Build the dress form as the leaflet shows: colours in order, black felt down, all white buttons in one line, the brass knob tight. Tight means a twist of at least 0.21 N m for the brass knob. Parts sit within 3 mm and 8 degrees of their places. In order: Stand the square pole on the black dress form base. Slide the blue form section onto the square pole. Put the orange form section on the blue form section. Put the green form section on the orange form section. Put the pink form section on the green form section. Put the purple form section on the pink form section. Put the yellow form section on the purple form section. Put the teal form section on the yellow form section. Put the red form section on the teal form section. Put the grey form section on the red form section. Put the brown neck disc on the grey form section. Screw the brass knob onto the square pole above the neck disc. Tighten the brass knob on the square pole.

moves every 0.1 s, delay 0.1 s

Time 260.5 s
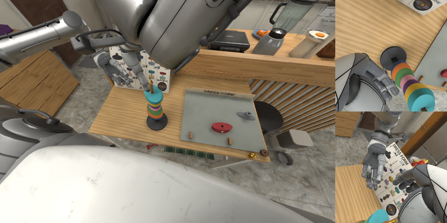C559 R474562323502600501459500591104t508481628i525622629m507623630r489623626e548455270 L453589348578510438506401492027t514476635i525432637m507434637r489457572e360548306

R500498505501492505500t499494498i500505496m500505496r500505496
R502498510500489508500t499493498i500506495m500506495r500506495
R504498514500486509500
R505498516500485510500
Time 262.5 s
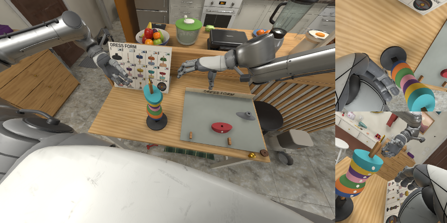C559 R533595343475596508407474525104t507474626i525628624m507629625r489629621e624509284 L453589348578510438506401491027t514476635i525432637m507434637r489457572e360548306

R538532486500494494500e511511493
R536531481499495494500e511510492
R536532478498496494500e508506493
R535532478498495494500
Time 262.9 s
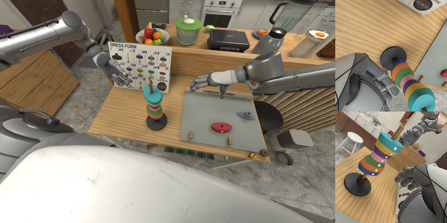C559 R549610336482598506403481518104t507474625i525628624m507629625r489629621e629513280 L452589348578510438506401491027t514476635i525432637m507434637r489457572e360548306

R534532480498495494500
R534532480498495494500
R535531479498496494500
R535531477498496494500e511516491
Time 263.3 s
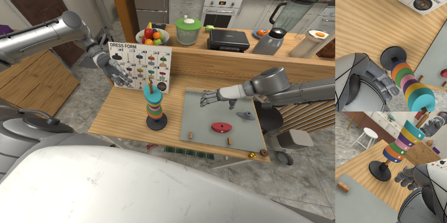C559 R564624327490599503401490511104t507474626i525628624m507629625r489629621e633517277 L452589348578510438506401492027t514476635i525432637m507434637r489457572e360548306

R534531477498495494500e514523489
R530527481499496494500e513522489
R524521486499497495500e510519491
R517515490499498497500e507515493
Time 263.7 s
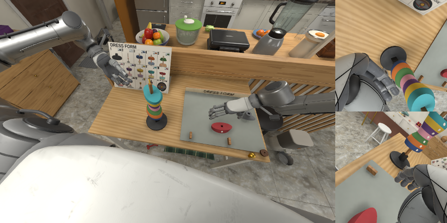C559 R577636319498600501400498505104t507474626i525628624m507629625r489629621e639526271 L452589348578510438506401491027t514476635i525432637m507434637r489457572e359548306

R512509493499499498500e504512496
R507504495e503508497
R504502496e502506498
Re501503499
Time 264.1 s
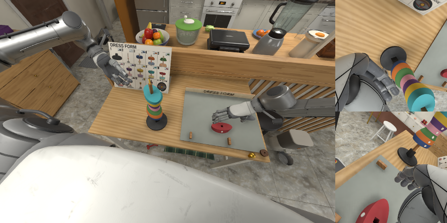C559 R581639317500600500400500504104t507474626i525628624m507629625r489629621e641529268 L452589348578510438506401491027t514476635i525432637m507434637r489457572e360548306

hold
hold
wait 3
R500500499
R499500499
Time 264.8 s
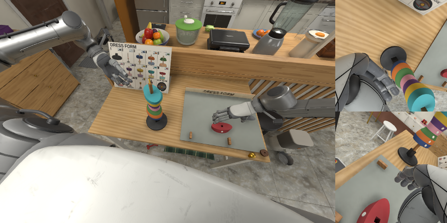C559 R581639317500600500400500504104t507474626i525628624m507629625r489629621e641529268 L452589348578510438506401491027t514476635i525432637m507434637r489457572e360548306

hold
R500499499
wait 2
R499510499500499500500
R498521499
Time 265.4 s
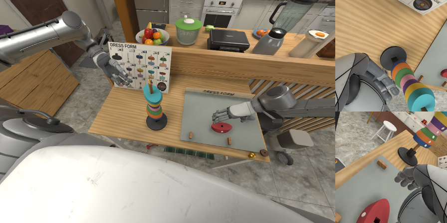C559 R581639317500600500400500504104t507474625i525628624m507629625r489629621e641531269 L452589348578510438506401491027t514476635i525432637m507434637r489457572e360548306

R498527499500499500500
R498528498
R499525498
R499519498
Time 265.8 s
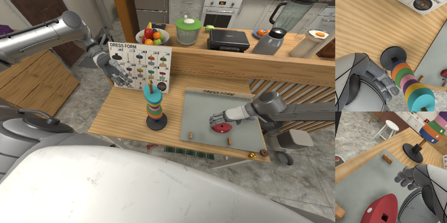C559 R580651317500600499400500503104t507474626i525628624m507629625r489629621e640540272 L452589348578510438506401491027t514476635i525432637m507434637r489457572e360548306

R501513498
R500510498
R500507499
R501504499
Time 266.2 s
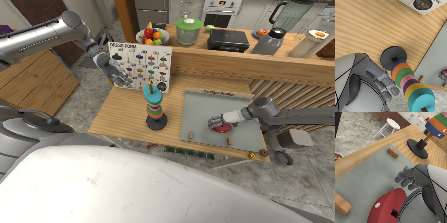C559 R580657317500600500400500503104t507474625i525628624m507629625r489629621e640544273 L452589348578510438506401491027t514476635i525432637m507434637r489457572e360548306

hold
hold
hold
Rt501504501i500498502m500497503r500497502
Rt501507502i500495504m500494505r500494505
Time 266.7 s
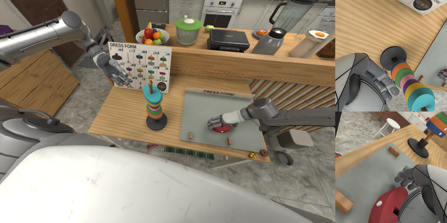C559 R580658317500600500400500503104t507474626i525628625m507628625r489628621e640545273 L452589348578510438506401491027t514476635i525432637m507434637r489457572e360548306

Rt501510504i500492506m500491507r500491507
Rt501510506i500490507m500489507r500490507
Rt501509506i500489507m500489506r500489506
Rt500498500i500494503m500494503r500494503
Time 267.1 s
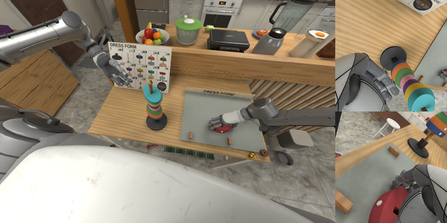C559 R580658317500600500400500503104t508483630i525617633m507619634r489617630e640544273 L452589348578510438506401491027t514476635i525432637m507434637r489457572e360548306

Rt499491495i500494502m500499499r500496502
Rt501512504i500498500m500496500r500496500
Rt501518506i500496501m500495500
Rt501521506i499496501m500495501
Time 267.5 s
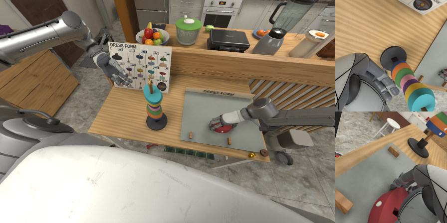C559 R580658317500600500400500503104t508484631i525612634m507618633r489611631e640544273 L452589348578510438506401492027t514476635i525432637m507434637r489457572e360548306

Rt500516504m500492501r500497501
Rt500514504m500490502r500496501
Rt499513504
Rt499513504
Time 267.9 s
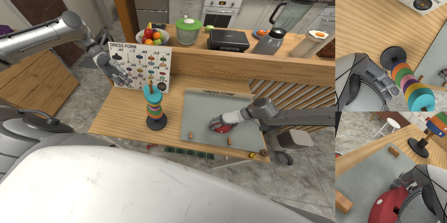C559 R580658317500600500400500503104t508485631i525611635m507618633r488611631e640544273 L452589348578510438506401491027t514476635i525432637m507434637r489457572e360548306

Rt499515504
Rt499514504m500494501
Rt499512503i500498501
Rt499505502i500499501m500497501r500499500
Rt500499500i500499500m500499500r501500500
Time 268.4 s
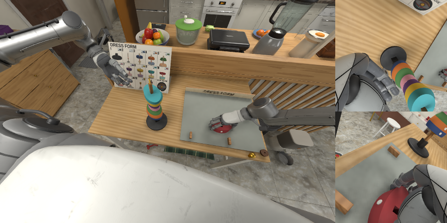C559 R580658317500600500400500503104t508485631i525612635m506619633r488611631e640544273 L452589348578510438506401491027t514476635i525432637m507434637r489457572e360548306

Ri499500500m500500499r500501500
Rt500499499m500501499r500501500
Rt500499500i500502500m500501499r500501500
Rt500499499i500502500m500501499r500502500
Rt500496497i500505498m500504497r500505498
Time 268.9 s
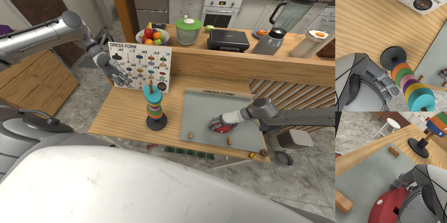C559 R580658317500600500400500503104t508482630i525614634m506620632r488612631e640545273 L452589348578510438506401491027t514476635i525432637m507434637r489457572e360548306

Rt500495496i500510494m500507495r500511495
Rt499493496i500513491m500509493r501509494
Rt499493497i500514491m500509493r501509494
Ri500511492m500505496r500508494
